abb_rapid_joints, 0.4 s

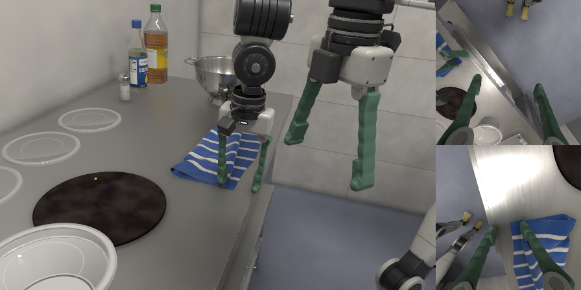R joints 122 28 -118 91 -64 4 -71, 581 -243 18, 0 0 -100, 70 -71 0, 56. L joints 132 -7 -104 68 -81 19 164, 585 -27 184, 0 0 -100, 0 100 0, 124. Torso joints 459. Camera 949 301 421, -44 -78 -45, -88 46 7
T_ROB_R: MoveAbsJ [122.2,27.6,-118.0,91.4,-64.3,3.6,-71.1], vmax, fine, tool0;
T_ROB_R: g_MoveTo 56.1;
T_ROB_L: MoveAbsJ [132.0,-6.7,-103.8,68.0,-81.1,19.4,164.4], vmax, fine, tool0;
T_ROB_L: g_MoveTo 124.0;
Set_torso [459.2];

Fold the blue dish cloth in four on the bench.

T_ROB_R: MoveAbsJ [125.7,31.2,-116.1,95.8,-67.6,4.7,-62.9], vmax, fine, tool0;
T_ROB_R: g_MoveTo 56.0;
T_ROB_L: MoveAbsJ [132.0,-6.8,-103.8,67.9,-81.1,19.4,164.4], vmax, fine, tool0;
